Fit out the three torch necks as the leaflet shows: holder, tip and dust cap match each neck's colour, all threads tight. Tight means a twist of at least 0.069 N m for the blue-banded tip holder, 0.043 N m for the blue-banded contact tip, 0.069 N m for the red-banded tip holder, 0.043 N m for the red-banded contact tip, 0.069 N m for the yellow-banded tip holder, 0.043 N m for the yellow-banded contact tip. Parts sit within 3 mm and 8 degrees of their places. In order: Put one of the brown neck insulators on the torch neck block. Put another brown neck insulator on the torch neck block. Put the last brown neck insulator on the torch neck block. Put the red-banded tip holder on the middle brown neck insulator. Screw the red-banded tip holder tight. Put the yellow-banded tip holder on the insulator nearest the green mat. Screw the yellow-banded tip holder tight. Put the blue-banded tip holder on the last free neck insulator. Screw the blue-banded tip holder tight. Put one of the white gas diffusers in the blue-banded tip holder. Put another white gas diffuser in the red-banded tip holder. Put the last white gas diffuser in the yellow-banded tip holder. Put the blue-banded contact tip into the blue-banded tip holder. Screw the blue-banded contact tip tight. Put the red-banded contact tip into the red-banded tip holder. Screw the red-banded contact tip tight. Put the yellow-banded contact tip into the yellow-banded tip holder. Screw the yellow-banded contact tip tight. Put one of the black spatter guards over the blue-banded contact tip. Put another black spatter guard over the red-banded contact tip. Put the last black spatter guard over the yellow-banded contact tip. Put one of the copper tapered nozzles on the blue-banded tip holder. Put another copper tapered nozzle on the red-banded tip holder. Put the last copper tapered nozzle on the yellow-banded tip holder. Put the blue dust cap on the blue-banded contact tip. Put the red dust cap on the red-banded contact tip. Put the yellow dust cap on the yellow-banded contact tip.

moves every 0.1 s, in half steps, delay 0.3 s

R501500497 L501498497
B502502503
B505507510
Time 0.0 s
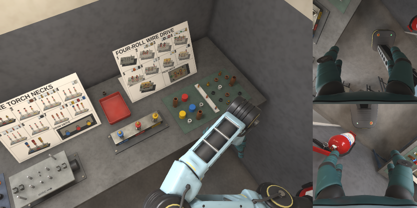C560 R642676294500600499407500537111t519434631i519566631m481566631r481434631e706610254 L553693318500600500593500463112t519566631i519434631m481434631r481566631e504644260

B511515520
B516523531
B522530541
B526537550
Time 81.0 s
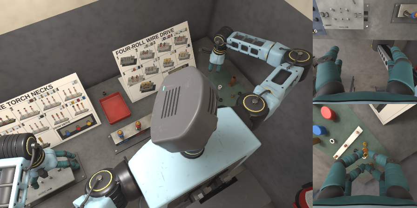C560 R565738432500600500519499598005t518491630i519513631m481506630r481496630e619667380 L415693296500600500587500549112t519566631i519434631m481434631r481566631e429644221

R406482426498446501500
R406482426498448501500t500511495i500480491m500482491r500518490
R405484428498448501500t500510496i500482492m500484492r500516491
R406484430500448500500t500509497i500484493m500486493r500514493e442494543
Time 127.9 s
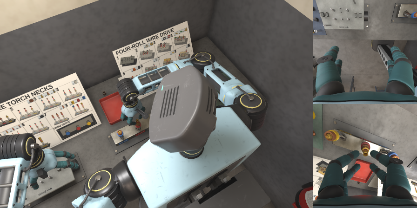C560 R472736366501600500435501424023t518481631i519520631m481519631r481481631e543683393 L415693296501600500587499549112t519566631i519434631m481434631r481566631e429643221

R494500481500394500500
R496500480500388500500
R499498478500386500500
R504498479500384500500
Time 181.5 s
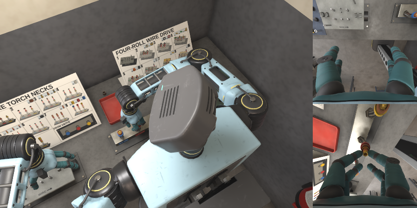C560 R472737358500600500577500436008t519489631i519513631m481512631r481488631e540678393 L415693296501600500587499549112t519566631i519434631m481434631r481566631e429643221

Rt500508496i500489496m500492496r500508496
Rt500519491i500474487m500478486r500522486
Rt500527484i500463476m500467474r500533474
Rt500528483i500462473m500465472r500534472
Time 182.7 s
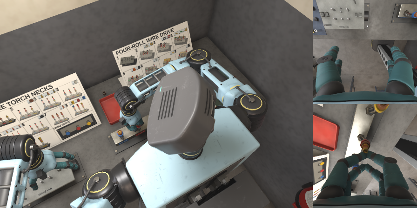C560 R471737357500600500577500436000t517501627i519507629m481505630r481495630e539678393 L415693296501600500587499549112t519566631i519434631m481434631r481566631e429643221

hold
hold
R505498502
R504498498500500500500
hold
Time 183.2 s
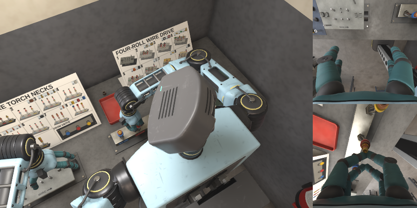C560 R471737357500600499577500436000t517501627i519507629m481505630r481495630e539678393 L415693296501600500587499549112t519566631i519434631m481434631r481566631e429643222

hold
hold
hold
hold
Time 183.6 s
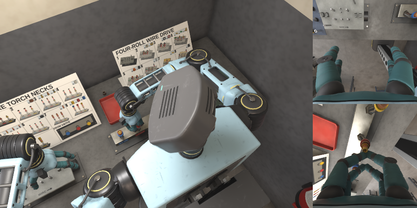C560 R471737357500600499577500436000t518501627i519507629m481505630r481495630e539678393 L415693296501600500587499549112t519566631i519434631m481434631r481566631e429643221

hold
Ri500467475
hold
Rt501516489i500469477m500468475r500532475
Rt501505496i500481488m500481487r500519487
Rt501489503i500501499m500502499r500497499
R502498499t501481504i500512501m500514501r500486501
Ri500514503r500486502
R502500499t500487503i500513503r500489502
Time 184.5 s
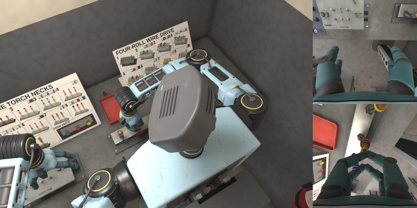C560 R471736356500600499577500436000t518496628i519505628m481506629r481494629e539678393 L415693296501600500587499549112t519566631i519434631m481434631r481566631e429643221

Rt500495501i500506501
Rt500499500
hold
hold
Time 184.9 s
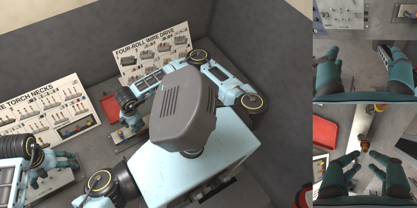C560 R471737357500600499577500436022t519481631i519519631m481518631r481482631e539678393 L415693296501600500587499549112t519566631i519434631m481434631r481566631e429643221

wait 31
R508498509
R514498518502500499500
R516498521
R514500518
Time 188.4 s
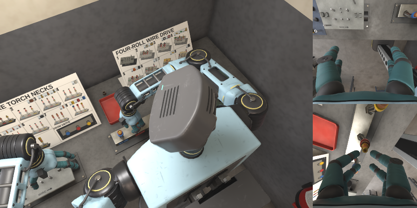C560 R471737357500600499577500436022t519481631i519519631m481519631r481481631e539678393 L415693296501600500587499549112t519566631i519434631m481434631r481566631e429643221

R512500512
R510500509
hold
hold
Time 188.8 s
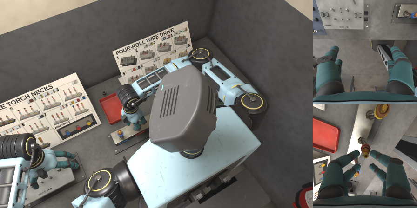C560 R473737360500600500577500436022t519481631i519519631m481519631r481481631e541678394 L415693296501600500587499549112t519566631i519434631m481434631r481566631e429643221

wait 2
R500500496
R499500492
R496500491
R496498491
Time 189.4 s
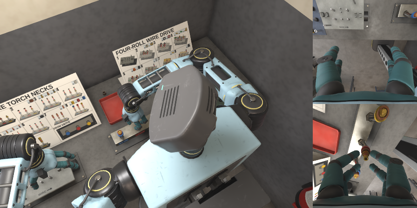C560 R473737360500600500577500436022t519481631i519519631m481519631r481481631e542678394 L415693296501600500587499549112t519566631i519434631m481434631r481566631e429643221

R499498492
R499498494
hold
hold
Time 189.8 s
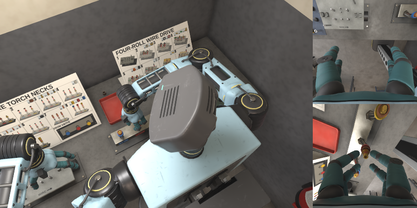C560 R472737359500600500577500436022t519481631i519519631m481519631r481481631e540678394 L415693296501600500587499549112t519566631i519434631m481434631r481566631e429643221

hold
R501498497
hold
hold
R503500497
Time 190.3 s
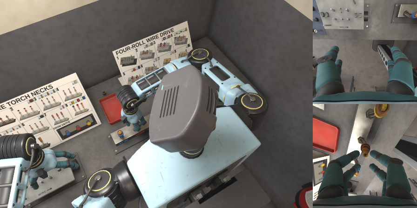C560 R472737359500600500577500436022t519481631i519519631m481519631r481481631e540678393 L415693296501600500587499549112t519566631i519434631m481434631r481566631e429643221

hold
hold
hold
hold
R503498501
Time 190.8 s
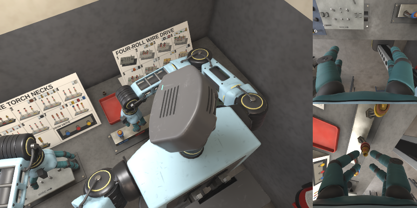C560 R472737358500600500577500436022t519481631i519519631m481519631r481481631e540678393 L415693296501600500587499549112t519566631i519434631m481434631r481566631e429643221

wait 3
Rt500505500i500496500m500496500r500505500
R504500498
Ri500496500m500496500r500505500
Rt500505500i500496500m500496500r500505500
Rt500505500i500496500m500496500r500505500
Ri500496500m500496500r500505500
